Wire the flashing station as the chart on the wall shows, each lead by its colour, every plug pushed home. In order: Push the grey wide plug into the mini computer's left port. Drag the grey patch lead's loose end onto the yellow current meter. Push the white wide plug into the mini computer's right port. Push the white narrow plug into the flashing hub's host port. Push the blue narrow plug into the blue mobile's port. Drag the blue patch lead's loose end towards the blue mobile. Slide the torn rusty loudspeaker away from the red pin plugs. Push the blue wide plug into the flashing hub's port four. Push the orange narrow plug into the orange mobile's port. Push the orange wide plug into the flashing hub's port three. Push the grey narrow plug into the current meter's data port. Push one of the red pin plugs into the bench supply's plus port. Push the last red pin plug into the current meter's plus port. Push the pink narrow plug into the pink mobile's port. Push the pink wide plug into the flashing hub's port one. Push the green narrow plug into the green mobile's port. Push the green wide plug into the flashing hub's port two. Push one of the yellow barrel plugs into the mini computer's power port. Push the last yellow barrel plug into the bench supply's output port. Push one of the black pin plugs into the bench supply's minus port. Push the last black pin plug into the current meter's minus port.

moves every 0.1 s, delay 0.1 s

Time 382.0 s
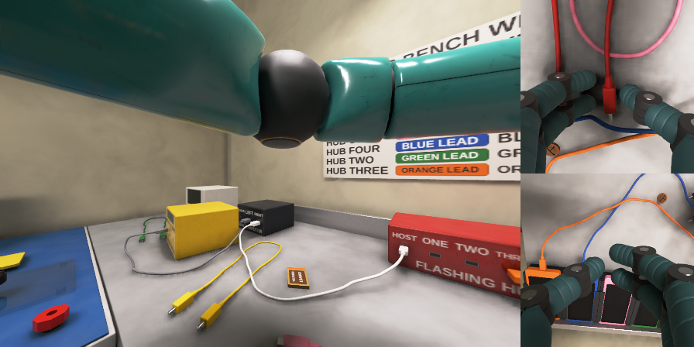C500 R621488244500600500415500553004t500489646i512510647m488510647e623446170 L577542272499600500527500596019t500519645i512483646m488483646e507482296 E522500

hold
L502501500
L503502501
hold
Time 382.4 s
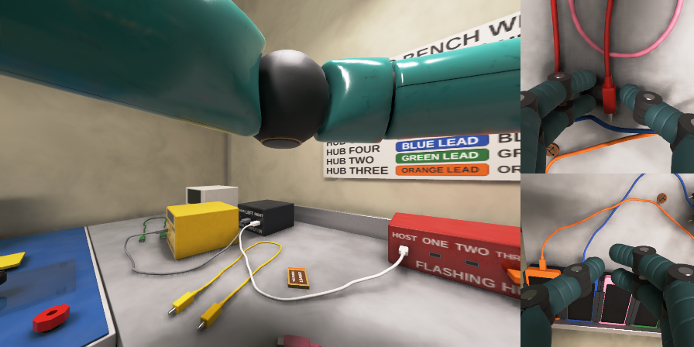C500 R621488244500600500415500553004t500489646i512510647m488510647e623446170 L578543272500600500527500596019t500519645i512483646m488483646e507482296 E522500

L501501500
Lt500500501
hold
Lt500497501i500503501m500503501
Lt500495500i500504500m500504500
Lt500495500i500505500m500505500
Lt500494500i500506500m500506500
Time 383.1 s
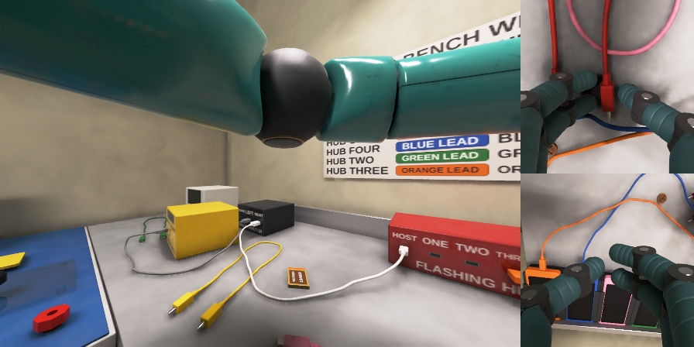C500 R621488244500600500415500553004t500489646i512510647m488510647e623446170 L578543273500600500527500596015t500517646i512484647m488485647e507482296 E522500

Lt500495500i500505500m500505500
Lt500495500i500505500m500505500
Lt500496499i500503499m500503499
Lt500491496i500507497m500507497
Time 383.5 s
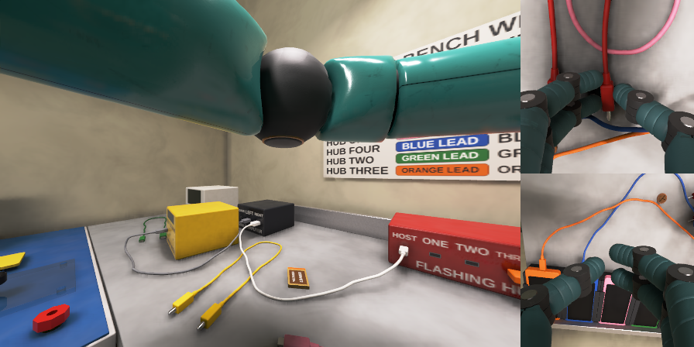C500 R621488244500600500415500553004t500489646i512510647m488510647e623446170 L578542273500600501527499596007t500513646i512489647m488489647e507482296 E522500

Lt500486493i500511495m500511495
Lt500484493i500512495m500511495
Lt500485494
hold
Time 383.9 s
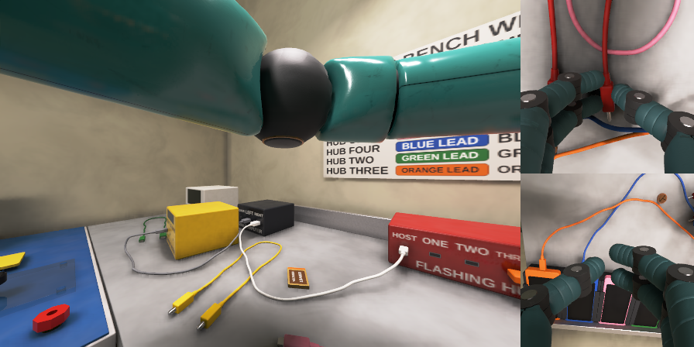C500 R621488244500600500415500553004t500489646i512510647m488510647e623446170 L578543273500600500527500596005t500512645i512490647m488490647e507482296 E522500

L498500500
L495499500
L493498501t500487494i500510496m500510496
L491496502t500490496i500508497m500508497
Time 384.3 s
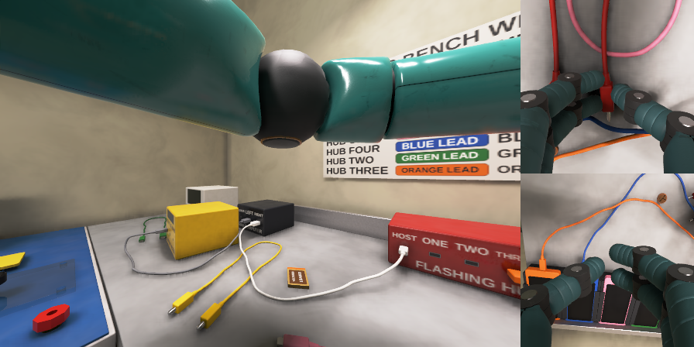C500 R621488244500600500415500553004t500489646i512510647m488510647e623446170 L577542273500600500527500596005t500511646i512490647m488490647e506482297 E522500

L491493503
L492490502
L494487502
L496485501
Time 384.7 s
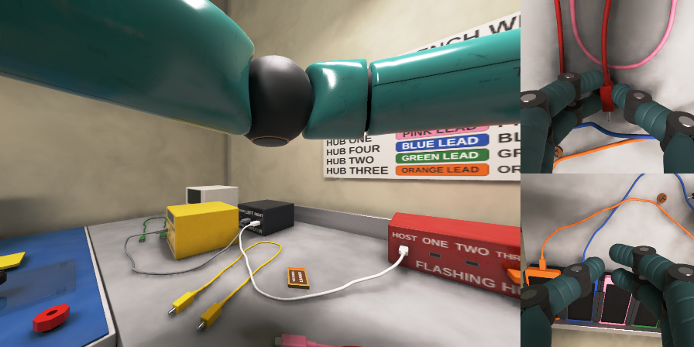C500 R621488244500600500415500553004t500489646i512510647m488510647e623446170 L573539274500600500527500596005t500512646i512489647m488490647e503480301 E522500

L498489501
hold
L499500500
hold
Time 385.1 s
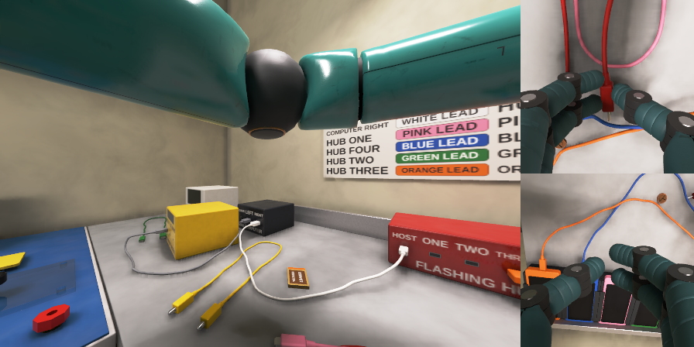C500 R621488244500600500415500553004t500489646i512510647m488510647e623446170 L572535274500600500527500596005t500512646i512489647m488490647e503478301 E522500

hold
L499497500
L496493501500499499500
L492486501499498497500
L489481502499498496500
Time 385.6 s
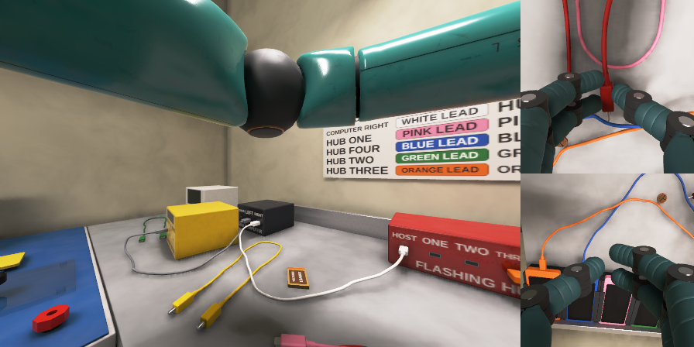C500 R621488243500600500415500553004t500489646i512510647m488510647e623446170 L572534274500600500526500597005t500512646i512489647m488490647e502477302 E522500

L487476503499497496500
L486473503499497495500
L485472504499497495500
L483473504499497495500
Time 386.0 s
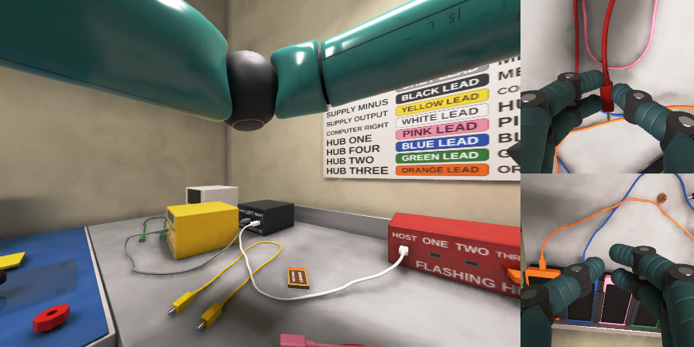C500 R621488244500600500415500553004t500489646i512510647m488510647e623446170 L565522275509600499522499598005t500512646i512489647m488490647e493472310 E522500

L481474505498497495500
L480475505498497495500
L476476506499496494500
L473477507499496493500
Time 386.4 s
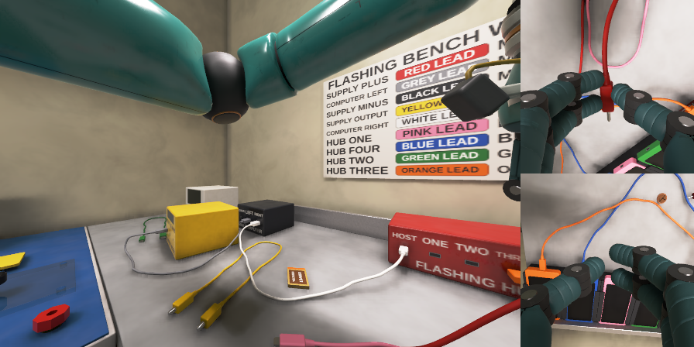C500 R621488244500600500415500553004t500489646i512510647m488510647e623446170 L557511277517598498517500599005t500512646i512489647m488490647e482468317 E522500

L471480507499497493500
L470482507499497494500
L470482506499496494500
L471481505499496494500
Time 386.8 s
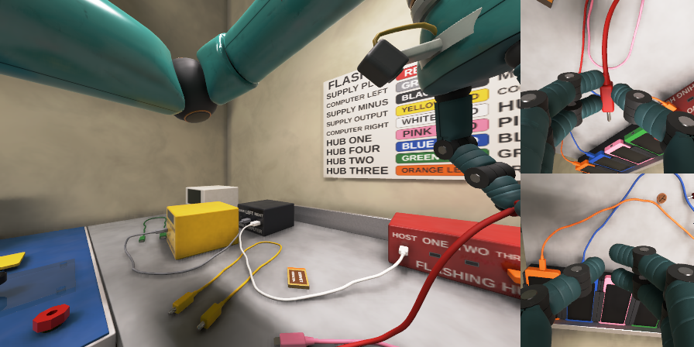C500 R621488244500600500415500553004t500489646i512510647m488510647e623446170 L546503280527596498512499599005t500512646i512489647m488490647e470467321 E522500

L471483506499497494500
L471487508499497495500
L471489510499496495500
L472489510499496496500
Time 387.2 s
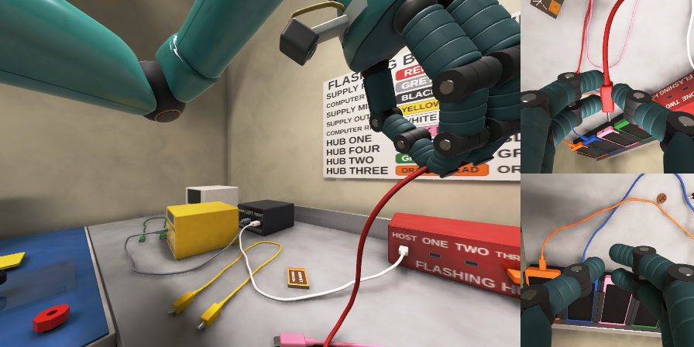C500 R621488244500600500415500553004t500489646i512510647m488510647e622446170 L533495283536593498506499600005t500512646i512489647m488490647e454466325 E522500

L472490510500496496500
L472492510500496496500
L473494511500496496500
L474494511500497497500
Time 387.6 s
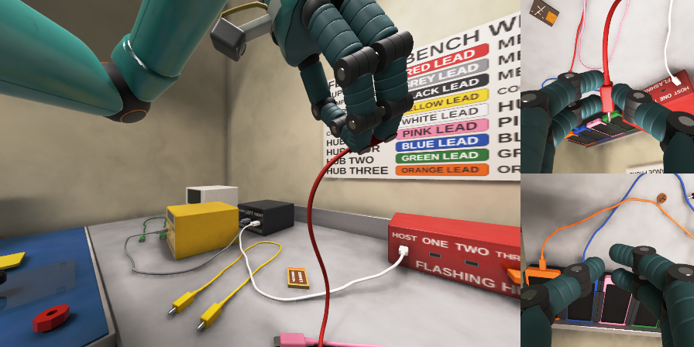C500 R621488243500600500415500553004t500489646i512510647m488510647e622446170 L519491288543590501499500600005t500512646i512489647m488490647e433466325 E522500

L481495508500498497500
L489497505500498498500
L495499503
hold
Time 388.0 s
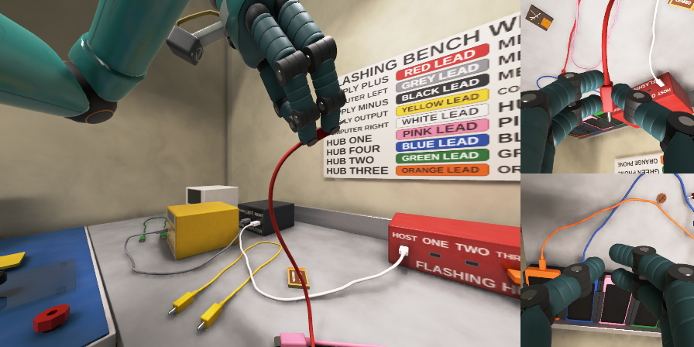C500 R621488243500600500415500553004t500489646i512510647m488510647e623446170 L513489291547588502496499600005t500512646i512489647m488490647e425467323 E522500

hold
hold
E486500
E460500
E433500
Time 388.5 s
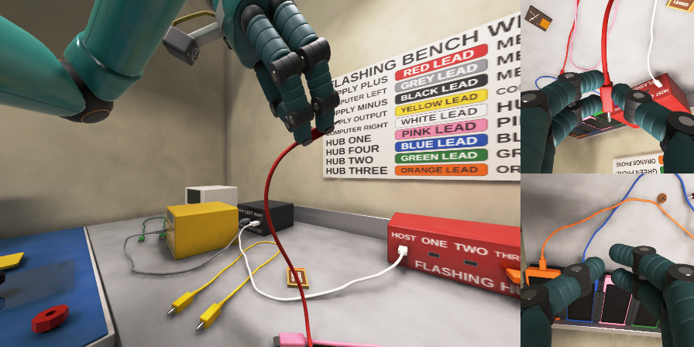C500 R621488244500600500415500553004t500489646i512510647m488510647e623446171 L512489292547588503495500600005t500512646i512489647m488490647e424467323 E520500

E420500
E430500
E456500
hold
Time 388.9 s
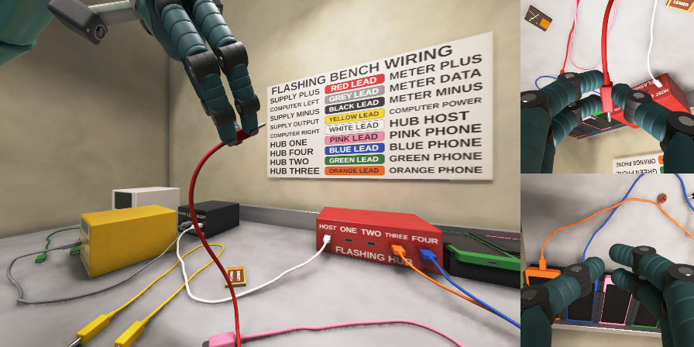C500 R610489276500600500404500528004t500489646i512510647m488510647e632447206 L493489292544588515469500595005t500512646i512489647m488490647e400467299 E504500

hold
hold
hold
hold
hold
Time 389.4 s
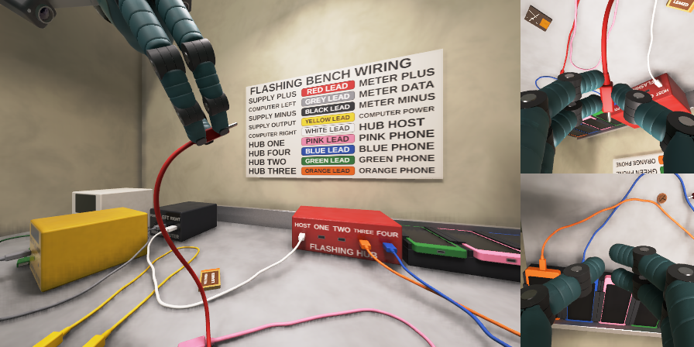C499 R605486285500600500402500518004t500489646i512510647m488510647e634444218 L486487289542588520458499591005t500512646i512489647m488490647e393465285 E500500

L497499504500499500500
L494498509500498499500
L489497514500496499500
L485497519501495499500
L484497523501494499500
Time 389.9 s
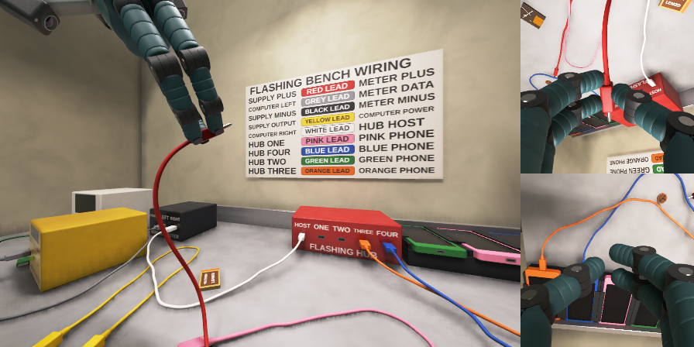C499 R604486285500600500402500518004t500489646i512510647m488510647e634444218 L483486293543588521455500589005t500512646i512489647m488490647e390465283 E500500

L483496525501493499500
L482495526501493499500
L482495525501493498500
L482495526501493498500
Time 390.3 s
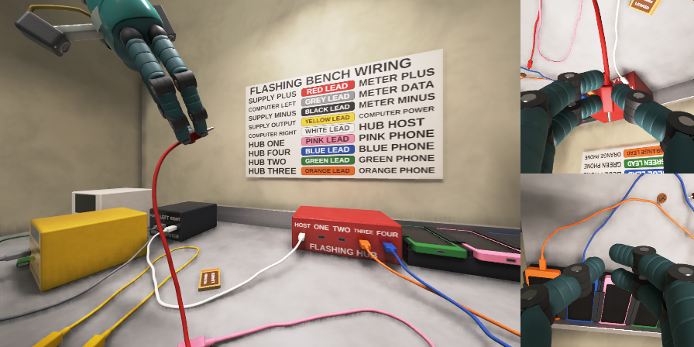C499 R605486285500600500402500518004t500489646i512510647m488510647e634444218 L476484303542587527447500585005t500511646i512489647m488490647e385466278 E500500

L482494527501493499500
L484495526501493499500
L484495526502493499500
L484495524502493499500
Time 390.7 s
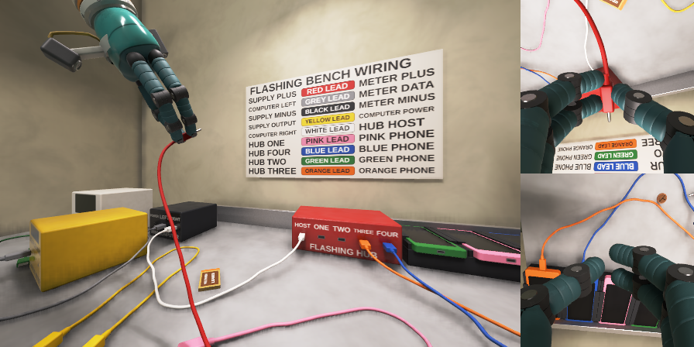C499 R605486285500600500402500518004t500489646i512510647m488510647e634444218 L468482315541586532438500579005t500511646i512489647m488490647e381467275 E500500

L484494523502494498500
L485492523502494498500
L486491522502494498500
L488491521503495498500
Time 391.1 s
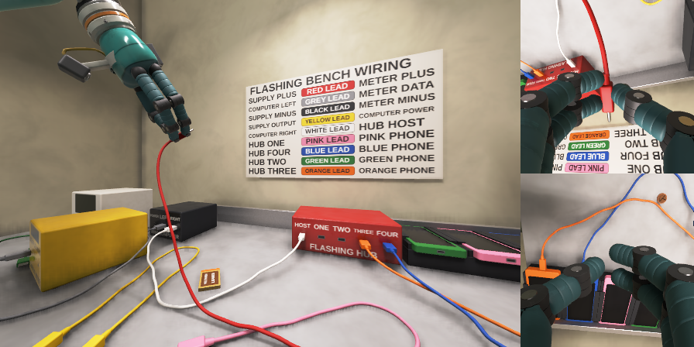C499 R604486285500600500402500518004t500489646i512510647m488510647e634444218 L461479326540584538431500572005t500511646i512489647m488490647e380466273 E500500

L488491520503495498500
L488491520503495498500
L488491521503495498500e500495499
L487491521502495498500
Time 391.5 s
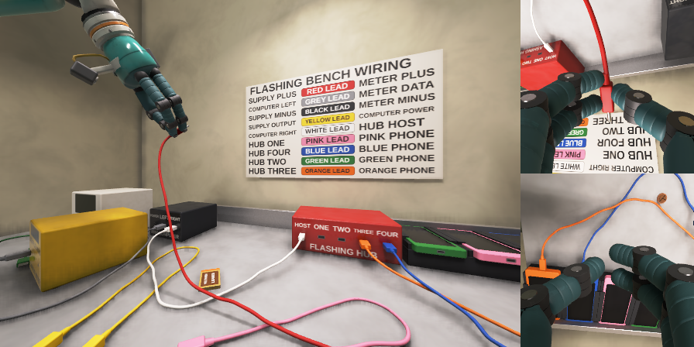C499 R604486285500600500402500518004t500489646i512510647m488510647e634444218 L456475335539581544426500567005t500511646i512489647m488490647e379466273 E500500

L487490521502494498500
L488491521503494498500
L489492519503495498500
L491494514
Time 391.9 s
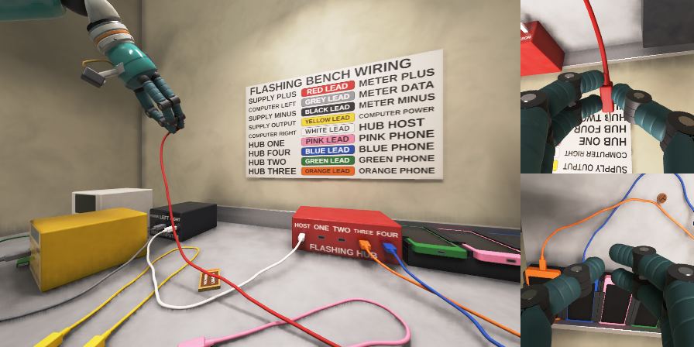C499 R605486285500600500402500518004t500489646i512510647m488510647e634444218 L450471345538578550420500561005t500511646i512489647m488490647e380465273 E500500

L494496510501498500500
hold
L499499501
hold
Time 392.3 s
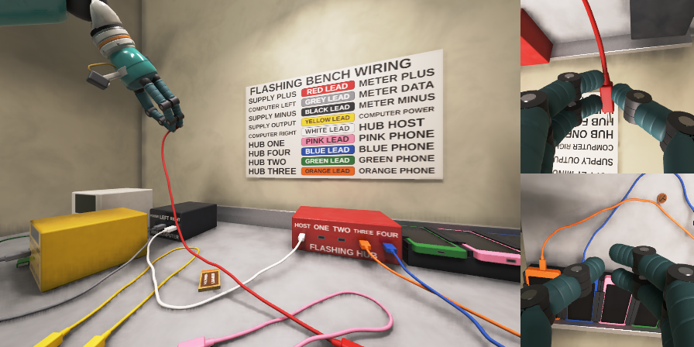C499 R605486285500600500402500518004t500489646i512510647m488510647e634444218 L447469349537577552418500558005t500511646i512489647m488490647e381465274 E500500

hold
hold
hold
hold
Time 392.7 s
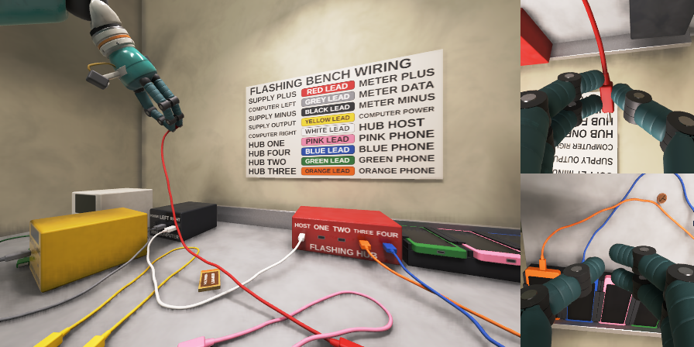C499 R604486285500600500402500518004t500489646i512510647m488510647e634444218 L447469349537577552418500558005t500511646i512489647m488490647e381464274 E500500

hold
L501497499501500499500
L502493497
L504488494502500498500
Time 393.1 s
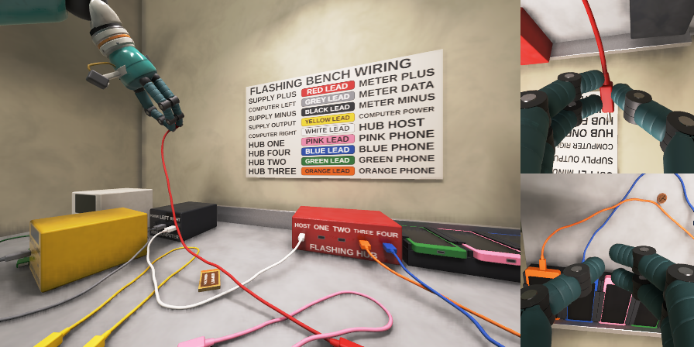C499 R604486285500600500402500518004t500489646i512510647m488510647e634444218 L447468349537576553418500558005t500511646i512489647m488490647e381464274 E500500

L505483492503500497500
L506480491504500497500
L506478490505500497500
L506478490505500497500
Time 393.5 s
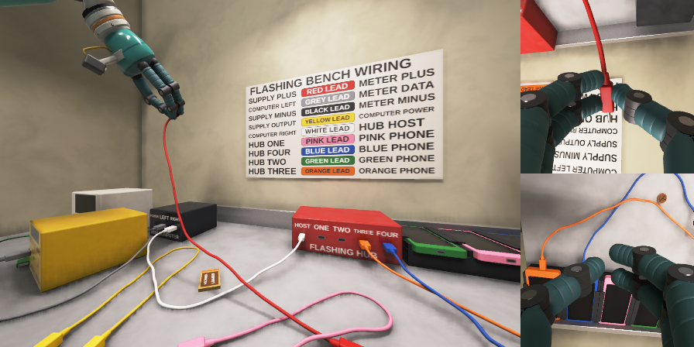C499 R604486285500600500402500518004t500489646i512510647m488510647e634444218 L449462346540572556418500558005t500511646i512489647m488490647e380462273 E500500

L506477491504500497500
L505477491504500497500
L505478490504500497500
L504479490505501496500
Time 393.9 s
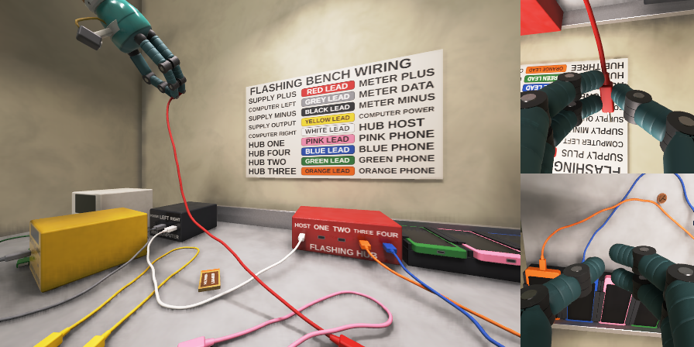C499 R605486285500600500402500518004t500489646i512510647m488510647e634444218 L452451342543567561418500558005t500511646i512489647m488490647e380460272 E500500

L504480490504501497500
L505482491503500497500
L506481492504500497500
L506481492504500497500
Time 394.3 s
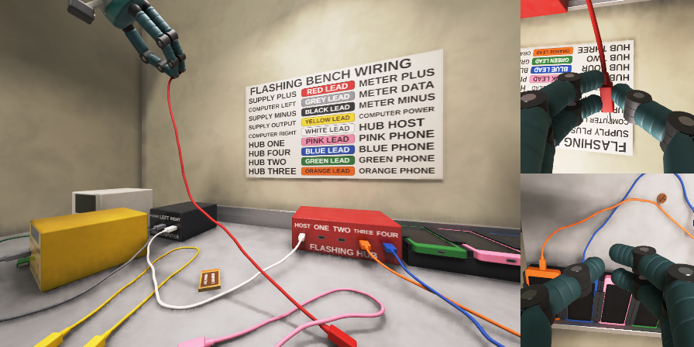C499 R605486285500600500402500518004t500489646i512510647m488510647e634444218 L454443338546561565419500558005t500511646i512489647m488490647e379457271 E500500

L505482492503500498500
L504484493503500498500
L504485494503500498500
L502489496502500498500
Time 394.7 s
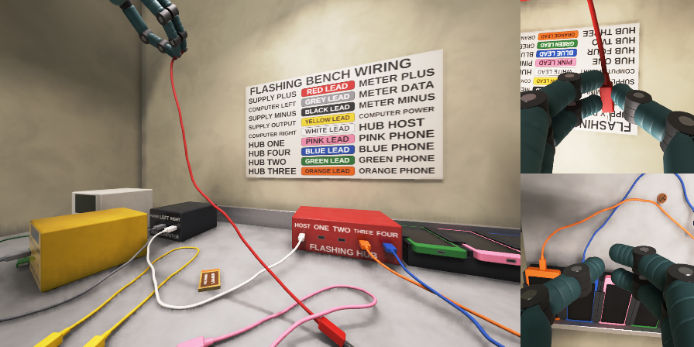C499 R605486285500600500402500518004t500489646i512510647m488510647e634444218 L456435334548555568418500558005t500511646i512489647m488490647e380455271 E500500

L501493497
L500497499
hold
L500500500
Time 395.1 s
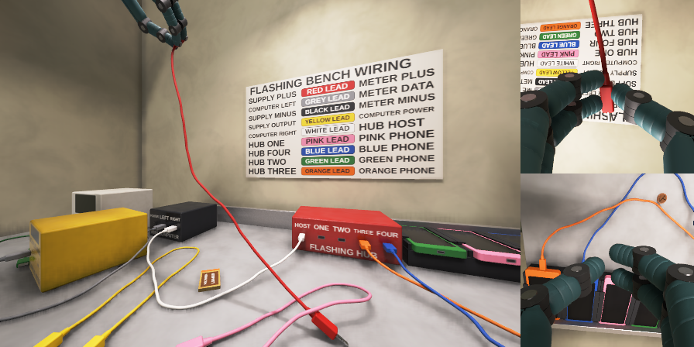C499 R604486285500600500402500518004t500489646i512510647m488510647e634444218 L457431333549553569418500558005t500511646i512489647m488490647e381454271 E500500

L500500500501500500500
hold
L500500500500500500500
hold
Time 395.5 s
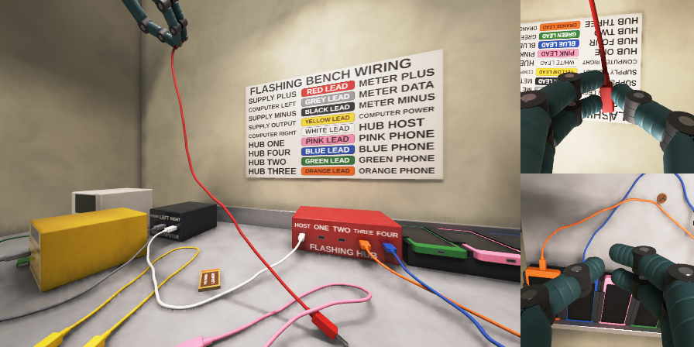C499 R604486285500600500402500518004t500489646i512510647m488510647e634444218 L457431333549553569418500558005t500511646i512489647m488490647e380454271 E500500

L502497499
L503494498501500500500
L506489496502500499500
L508485495502500498500
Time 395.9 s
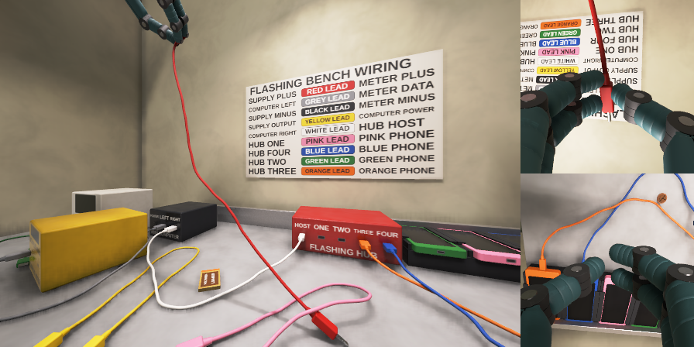C499 R604486285500600500402500518004t500489646i512510647m488510647e634444218 L459428332550552570419500558005t500511646i512489647m488490647e382452272 E500500

L510482494502500498500
L510481493503500498500
L510481494503500498500
L510482494503500498500
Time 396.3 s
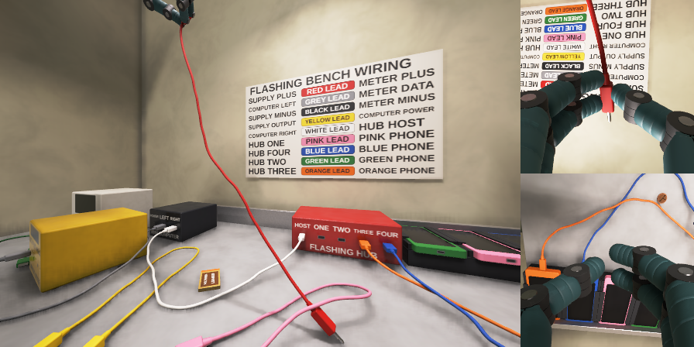C499 R605486285500600500402500518004t500489646i512510647m488510647e634444218 L462421330551548572418500558005t500511646i512489647m488490647e384450273 E500500

L511482494503500498500
L511482494503500498500
L510483495503500498500
L509484495502500498500
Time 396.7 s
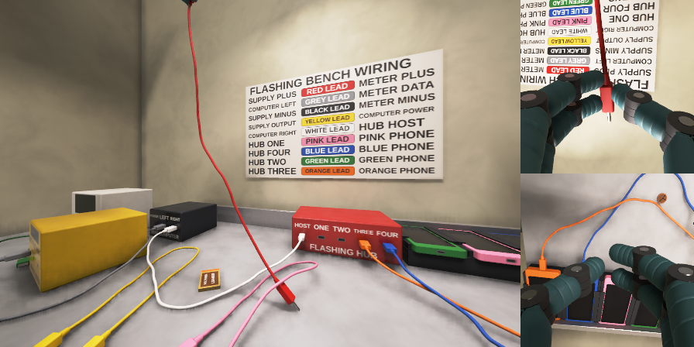C499 R605486285500600500402500518004t500489646i512510647m488510647e634444218 L467413327552543573418500558005t500511646i512489647m488490647e388445276 E500500

L506487496502500499500
L503491498
L501496499
hold
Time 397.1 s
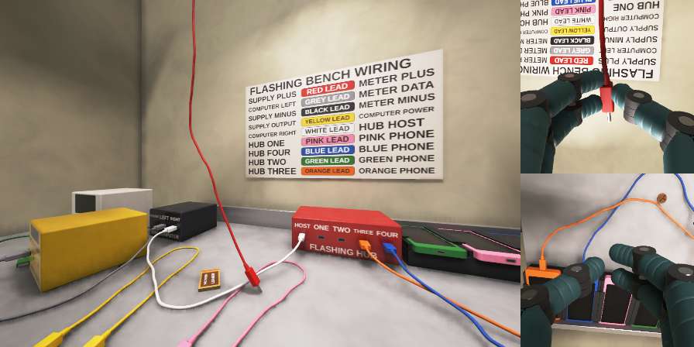C499 R604486285500600500402500518004t500489646i512510647m488510647e634444218 L469408326553541574418500558005t500511646i512489647m488490647e391442277 E500500

L500500500500500499500
hold
hold
hold
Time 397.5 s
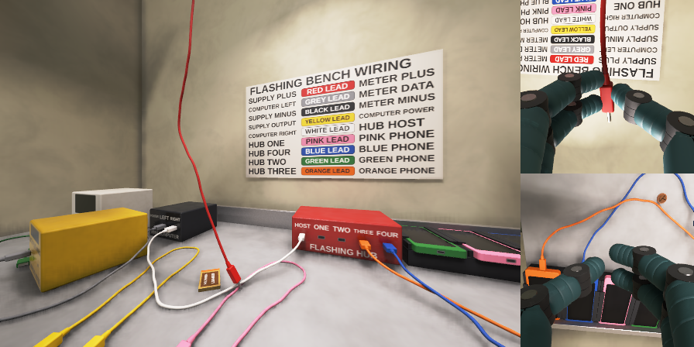C499 R604486285500600500402500518004t500489646i512510647m488510647e634444218 L469408326553541574418500558005t500511646i512489647m488490647e391442277 E500500

hold
hold
hold
hold
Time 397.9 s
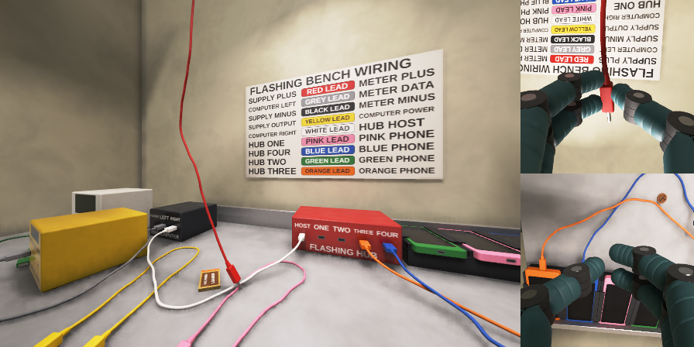C499 R604486285500600500402500518004t500489646i512510647m488510647e634444218 L469408326553541574418500558005t500511646i512489647m488490647e391442277 E500500

hold
L499500498 B501501498
L498500496500499500500 B502503494
L496500495500498500500 B503505490
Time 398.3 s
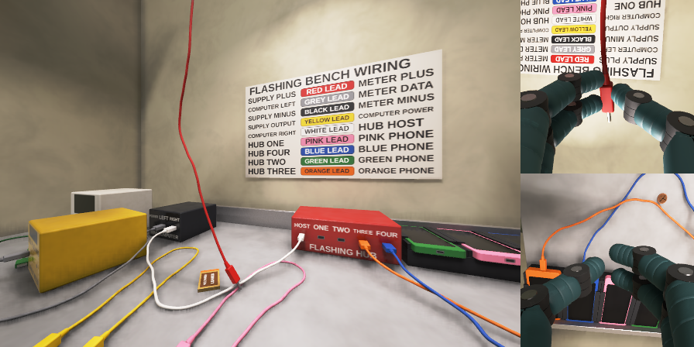C499 R605486285500600500402500518004t500489646i512510647m488510647e634444218 L469408325553541574418500558005t500511646i512489647m488490647e391442277 E500500

L495500494500497500500 B504506487
L494500492500497500500 B505508485
L495500490500496500500 B506509483
L494500489500496500500 B507510481
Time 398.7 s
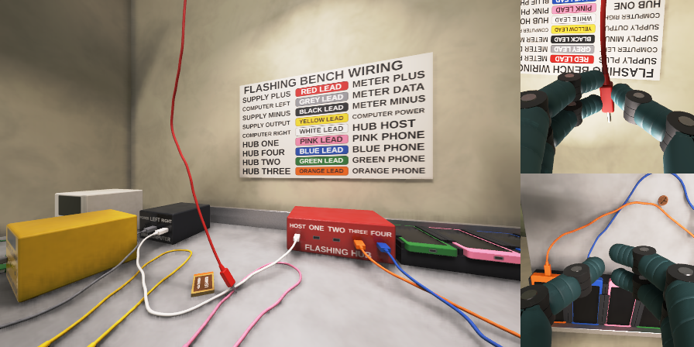C499 R605486284500600500402500519004t500489646i512510647m488510647e633444217 L467408323550540577416500554005t500511646i512489647m488490647e389441277 E500500

L493500489500496501500 B507510479
L493500488500496500500 B507511478
L494500487500496500500 B507511478
L494500487500496500500 B507511479
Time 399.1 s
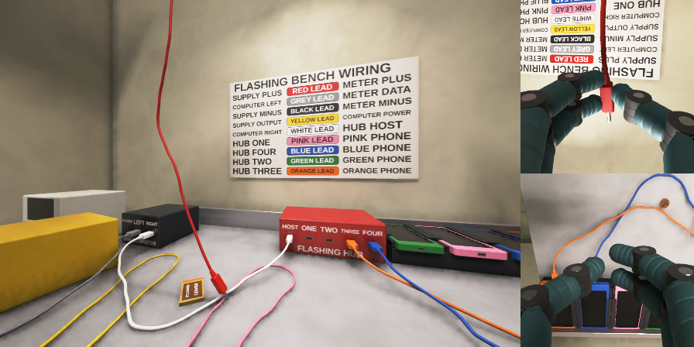C500 R605488289500600500402500518004t500489646i512510647m488510647e634445222 L464409321545540580413500549005t500511646i512489647m488490647e388441275 E500500

L495500489499496500500 B507510480
L496500490499496500500 B506509481
L497500491500497500500 B505508484
L497500492500497500500 B505507487
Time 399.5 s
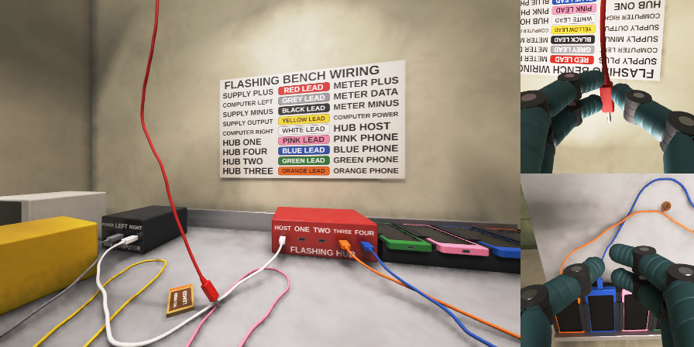C500 R603488287500600500402500518004t500489646i512510647m488510647e633446220 L460410314540541582410501543005t500511646i512489647m488490647e385440271 E500500

L497500493 B504505490
L498500496500499500500 B502503493
B501502496
hold
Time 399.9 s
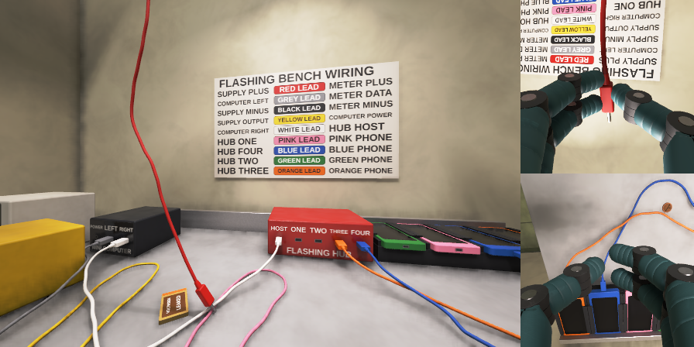C500 R603483286500600500402500518004t500489646i512510647m488510647e632441219 L460405312538541583409500541005t500511646i512489647m488490647e385434271 E500500

hold
hold
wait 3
L501500500
L502499499
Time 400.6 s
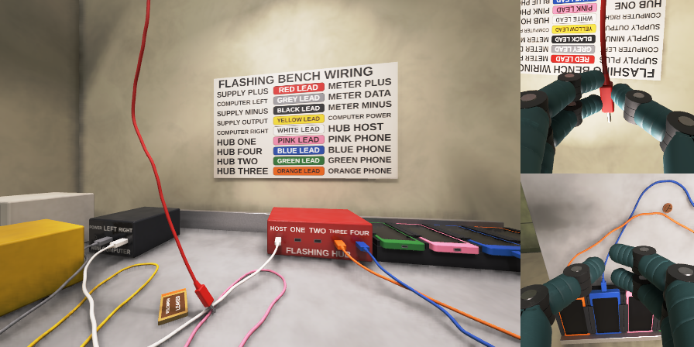C500 R603483287500600500402500518004t500489646i512510647m488510647e632441220 L459405312538541583409500541005t500511646i512489647m488490647e384434271 E500500

L505498499
L507498499
L510497498501500500500
L511496497
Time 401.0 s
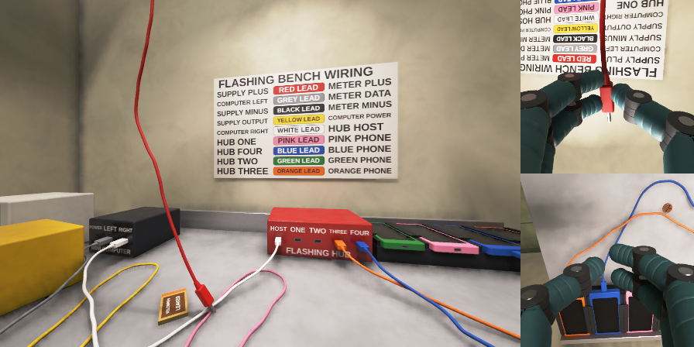C500 R603483287500600500402500518004t500489646i512510647m488510647e632441220 L461404311538541583409500541005t500511646i512489647m488490647e386433272 E500500

L513494497501500499500
L514492497502500499500
L514488497503500499500
L514485496503500499500
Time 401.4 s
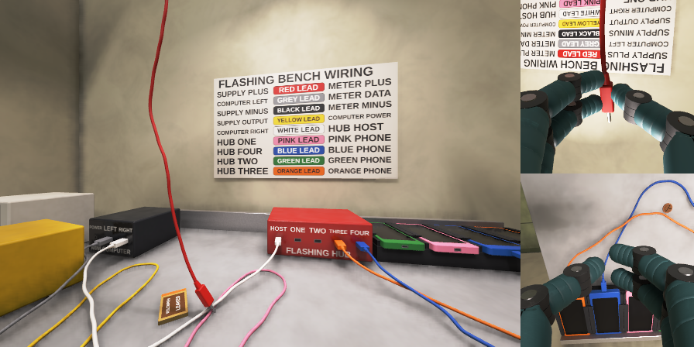C500 R603483287500600500402500518004t500489646i512510647m488510647e632441220 L467401310538538584409500541005t500511646i512489647m488490647e391429274 E500500

L512483497503500499500
L508481499503499499500
L503478500503500498500
L499477500504500498500
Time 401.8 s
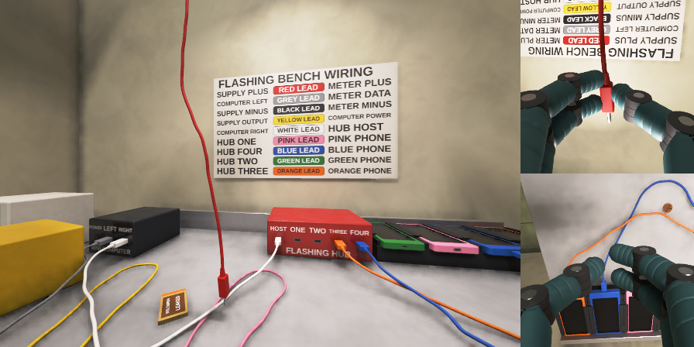C500 R603483287500600500402500518004t500489646i512510647m488510647e632441220 L472393309538534586409500540005t500511646i512489647m488490647e397423275 E500500

L493476500504500498500
L488474501504500498500
L483474502504500498500
L479475504504500499500
